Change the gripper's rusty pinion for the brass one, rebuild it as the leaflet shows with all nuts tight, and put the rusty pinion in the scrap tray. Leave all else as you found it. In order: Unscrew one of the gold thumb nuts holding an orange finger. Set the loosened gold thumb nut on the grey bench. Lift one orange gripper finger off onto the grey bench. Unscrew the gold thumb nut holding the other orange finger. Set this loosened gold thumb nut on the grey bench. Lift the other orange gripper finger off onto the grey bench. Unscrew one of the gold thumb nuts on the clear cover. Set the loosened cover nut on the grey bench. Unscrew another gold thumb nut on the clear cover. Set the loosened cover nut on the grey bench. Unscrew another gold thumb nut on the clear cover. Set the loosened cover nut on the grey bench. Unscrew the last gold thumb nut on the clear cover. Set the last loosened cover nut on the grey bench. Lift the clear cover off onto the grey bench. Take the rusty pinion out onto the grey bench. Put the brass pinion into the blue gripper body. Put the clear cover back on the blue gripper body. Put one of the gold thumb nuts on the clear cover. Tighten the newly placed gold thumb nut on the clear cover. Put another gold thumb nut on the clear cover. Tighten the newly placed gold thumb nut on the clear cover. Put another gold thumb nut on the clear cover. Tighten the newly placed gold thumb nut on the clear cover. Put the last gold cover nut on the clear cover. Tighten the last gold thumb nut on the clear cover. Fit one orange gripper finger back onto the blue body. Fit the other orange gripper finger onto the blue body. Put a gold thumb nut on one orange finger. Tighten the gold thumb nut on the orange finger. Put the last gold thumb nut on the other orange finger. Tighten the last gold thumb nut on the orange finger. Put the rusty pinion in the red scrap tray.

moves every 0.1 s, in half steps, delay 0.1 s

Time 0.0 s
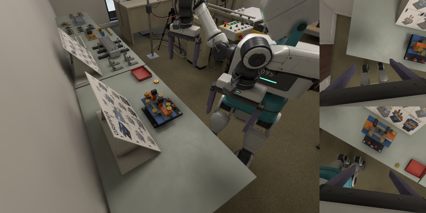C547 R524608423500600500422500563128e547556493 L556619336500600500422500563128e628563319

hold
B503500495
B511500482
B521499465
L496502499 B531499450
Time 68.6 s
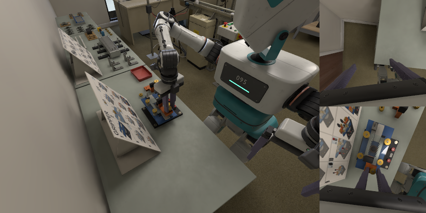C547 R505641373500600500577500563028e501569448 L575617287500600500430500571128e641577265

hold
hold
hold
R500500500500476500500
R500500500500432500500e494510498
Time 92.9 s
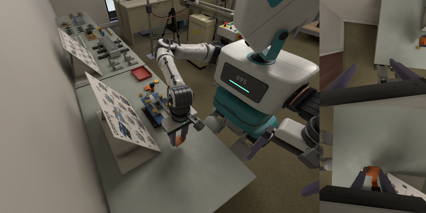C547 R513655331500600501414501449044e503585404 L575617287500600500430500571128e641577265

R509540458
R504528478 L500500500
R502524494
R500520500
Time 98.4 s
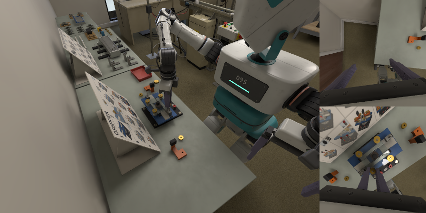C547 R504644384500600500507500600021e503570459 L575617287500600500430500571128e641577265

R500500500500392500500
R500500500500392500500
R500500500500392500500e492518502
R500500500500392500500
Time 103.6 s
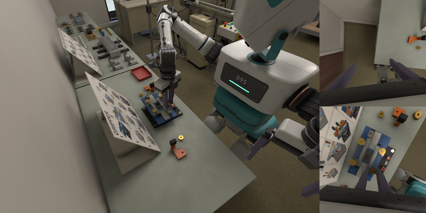C547 R504644384500600499580501560028e506564458 L575617287500600500430500571128e641578265

hold
R500500500500500500500
hold
hold
R500500500500500500472
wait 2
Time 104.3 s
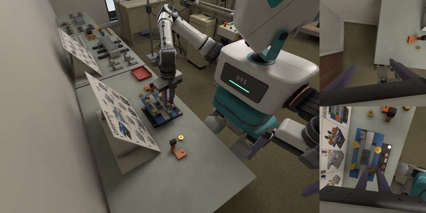C547 R504644384500600499582501557023e506564458 L575617287500600500430500571128e641577265

hold
R500500500500492500500
R500500500500454500500
R500500500500414500500e490514502
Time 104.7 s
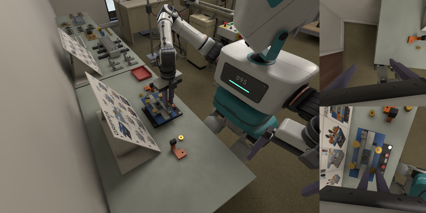C547 R504644384500600499573500568022e506565458 L575617287500600500430500571128e641577265

R500500500500396500500
R500500500500392500500
R500500500500392500500e490520500
R500500500500392500500
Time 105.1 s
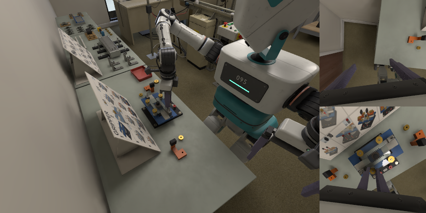C547 R504644384500600499502501600022e503570459 L575617287500600500430500571128e641577265

R500500500500392500500
R500500500500392500500e492516500
R500500500500392502500
R500500500500392502500
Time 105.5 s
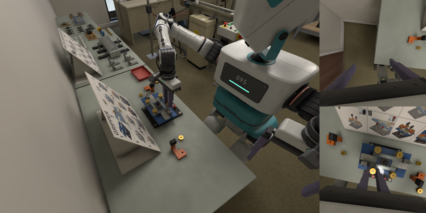C547 R504644384500600500428500569022e501574459 L575617287500600500430500571128e641577265

R500500500500392500500e492516500
R500500500500392500500
R500500500500392500500
R500500500500392500500e494514500
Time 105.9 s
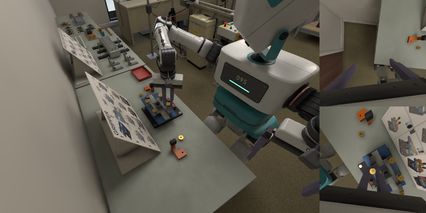C547 R504644384500600500400500495022e499578459 L575617287500600500430500571128e641577265

R500500500500394500500
R500500500500394500500
R500500500500392500500e494516500
R500500500500392502500
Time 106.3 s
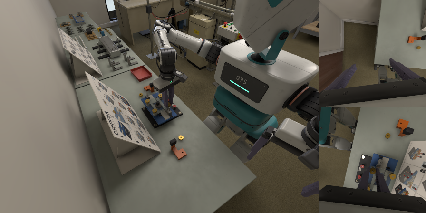C547 R504644384500600500435500424022e498581458 L575617287500600500430500571128e641577265

R500500500500392500500e496510500
R500500500500392500500
R500500500498392500500
R500500500498392500500e498510502
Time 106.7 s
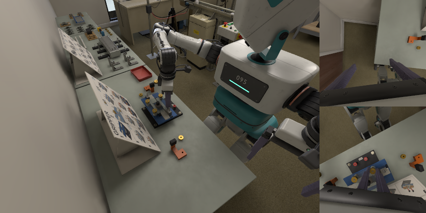C547 R504644384500600500521500402022e497584458 L575617287500600500430500571128e641577265

R500500500500392500500
R500500500500392500500
R500500500500392500500
R500500500500400500510e498506500
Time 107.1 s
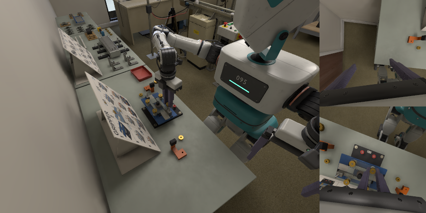C547 R504644384500600500580500440022e496587458 L575617287500600500430500571128e641577265

R500500500500438500507
R500500500500478500500
hold
hold
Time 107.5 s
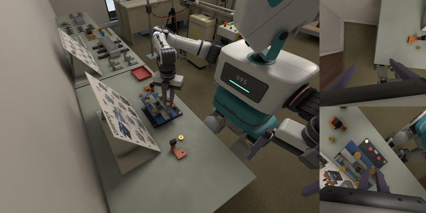C547 R504644384500600500594500465029e496587458 L575617287500600500430500571128e641577265

hold
R500500500500508500500
R500500500500548500500
R500500500500592500500
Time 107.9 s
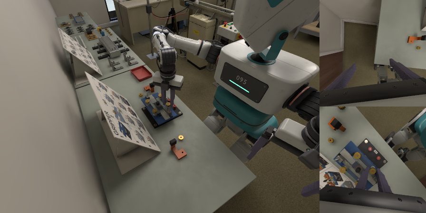C547 R504644384500600500582500443029e496587458 L575617287500600500430500571128e641577265

R500500500500614500500e504486504
R500500500500618500500
R500500500500616500500
R500500500500616500500e506484502
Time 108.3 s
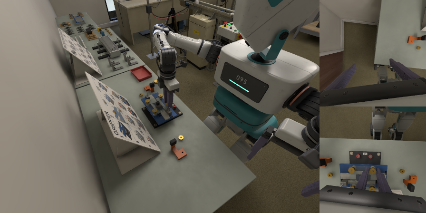C547 R504644384500600500519500402029e496585458 L575617287500600500430500571128e641577265

R500500500500618500500
R500500500500618500500e506484502
R500500500500616500500
R500500500500616500500e506484500
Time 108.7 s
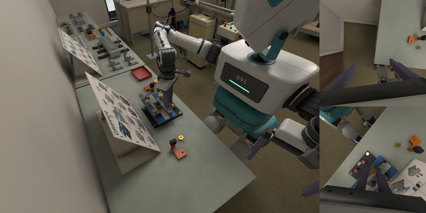C547 R504644384500600500428500431029e498581459 L575617287500600500430500571128e641577265

R500500500500616500500
R500500500500616500500e508480500
R500500500500618498500
R500500500500618498500e508480500
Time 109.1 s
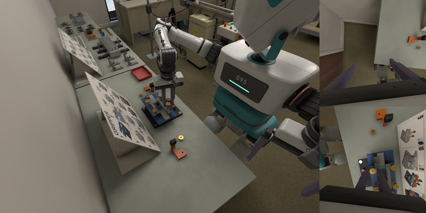C547 R504644384500600500400500502029e499577459 L575617287500600500430500571128e641577265

R500500500500618500500
R500498500500616500500
R500500500500616500500e510480500
R500500500500616500500
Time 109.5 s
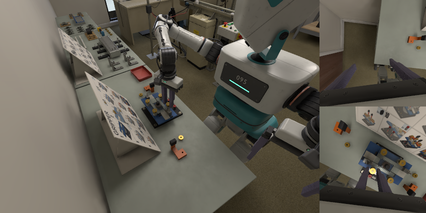C547 R503644384500600500447500585029e501573459 L575617287500600500430500571128e641577265

R500500500500616500500e512476498
R500500500500618498500
R500500500500618500500
R500500500500616500500e512476498
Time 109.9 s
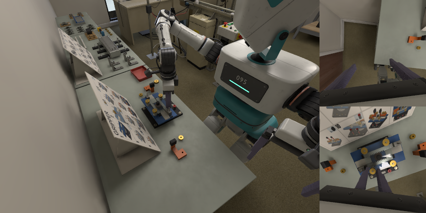C547 R504644384500600500533500595029e503569458 L575617287500600500430500571128e641577265

R500500500498616500500
R500500498498608500500
R500500500500568500500e510484496
R500500500500524500500
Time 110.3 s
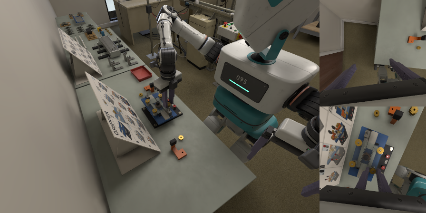C547 R504644384500600500581500558029e506564458 L575617287500600500430500571128e641577265

R500500500
hold
R500500500500500500471
hold
hold
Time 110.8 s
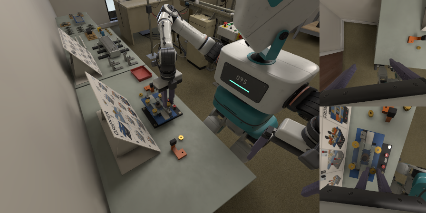C547 R504644384500600500582500557029e506564458 L575617287500600500430500571128e641577265

hold
hold
hold
R500500500500492500500
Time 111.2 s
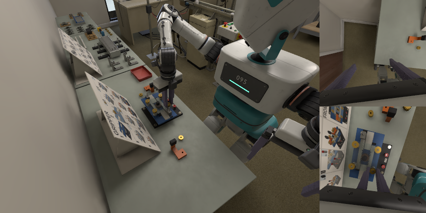C547 R504644384500600500582500557023e506564458 L575617287500600500430500571128e641577265

R500500500500454500500
R500500500500414500500
R500500500500396500500e490520502
R500500500500392500500
